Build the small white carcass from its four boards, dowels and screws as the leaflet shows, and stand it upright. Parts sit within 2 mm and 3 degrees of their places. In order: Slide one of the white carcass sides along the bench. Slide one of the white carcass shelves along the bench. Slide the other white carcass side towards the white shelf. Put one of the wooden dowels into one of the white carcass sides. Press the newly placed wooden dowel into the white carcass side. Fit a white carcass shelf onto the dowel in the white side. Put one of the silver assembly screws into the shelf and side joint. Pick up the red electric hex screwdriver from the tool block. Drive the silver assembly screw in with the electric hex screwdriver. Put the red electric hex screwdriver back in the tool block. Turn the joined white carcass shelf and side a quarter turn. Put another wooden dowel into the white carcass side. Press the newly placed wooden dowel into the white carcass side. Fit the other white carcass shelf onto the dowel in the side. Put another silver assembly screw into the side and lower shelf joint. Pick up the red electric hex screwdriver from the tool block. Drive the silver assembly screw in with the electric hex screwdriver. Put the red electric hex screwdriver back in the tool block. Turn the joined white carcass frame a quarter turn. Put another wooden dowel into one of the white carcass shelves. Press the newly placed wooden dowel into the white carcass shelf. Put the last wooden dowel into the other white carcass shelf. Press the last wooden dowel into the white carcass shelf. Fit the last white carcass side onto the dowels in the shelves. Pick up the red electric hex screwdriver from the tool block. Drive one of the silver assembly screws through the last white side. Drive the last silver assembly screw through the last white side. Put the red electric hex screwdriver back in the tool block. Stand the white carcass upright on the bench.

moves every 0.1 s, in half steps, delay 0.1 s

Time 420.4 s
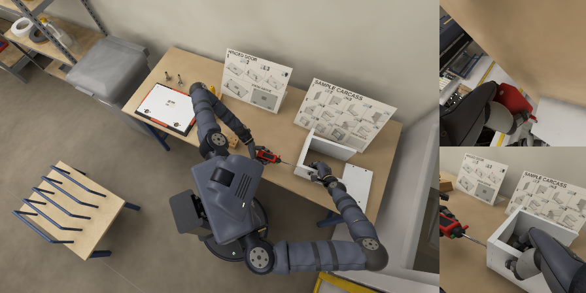C566 R581792338464591520532493594009t515532624i520557625m503555625r487554621l472552609e589702243 L531796360592502461531435570027t539473621i518426625m503435623r488435621l472433609e444724425

hold
hold
L523492487
L523492487
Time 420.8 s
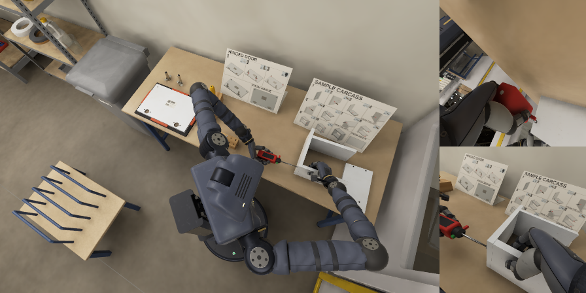C566 R581792339464591519532493594009t515532624i520557625m503555624r487554621l472552609e589702243 L531796360592502461531435569027t539473621i518426625m503435623r488435621l472433609e444724425

hold
hold
hold
hold
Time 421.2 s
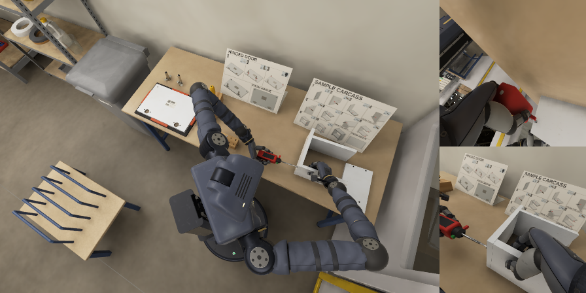C566 R582792338464591519532493594009t515532624i520557625m503555624r487553621l472552609e589702243 L531796360592502461531435570026t540472621i518426625m503436622r488435621l472433609e444724425

hold
hold
L523496489
hold
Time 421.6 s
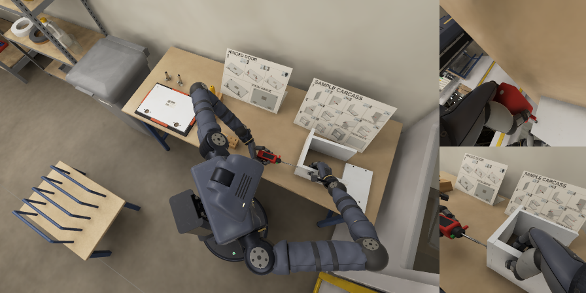C566 R582792338464591520532492594009t515532624i520557625m503555624r487553621l472552609e589702243 L531796360592502461531435570027t539473621i518426625m503435623r488435621l472433609e444724425

hold
hold
hold
L523492491
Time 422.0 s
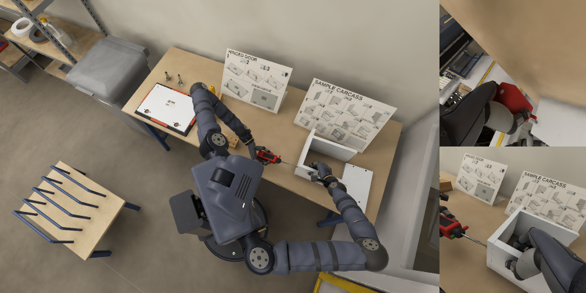C566 R582792338464591520532492594009t515532624i520557625m503555624r487553621l472552609e589702243 L531796360592503461531436570026t541472621i518427625m503436622r488435621l472433609e445724425

hold
hold
hold
hold
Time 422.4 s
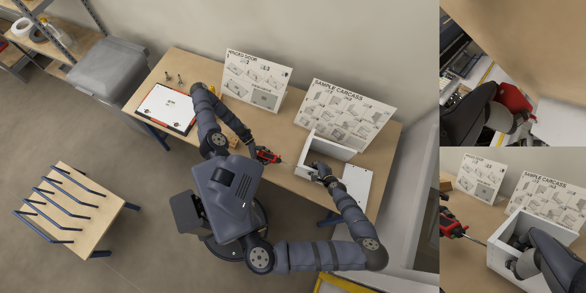C566 R582792338464591520532493594009t515532624i520557625m503555624r487553621l472552609e589702243 L531796360592502461531435570026t540472621i518427625m503436623r488435621l472433609e445724425

L523496491
L524494491
hold
hold
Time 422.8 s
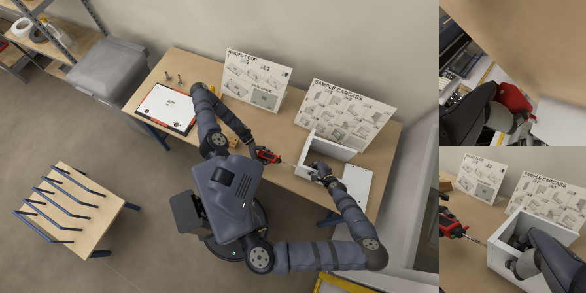C566 R582792338464591520532493594009t515532624i520557625m503555624r487553621l472552609e589702243 L531796360592502461531435570026t541472621i518427625m503436622r488435621l472433609e445724425

hold
L521492488
hold
L523492489
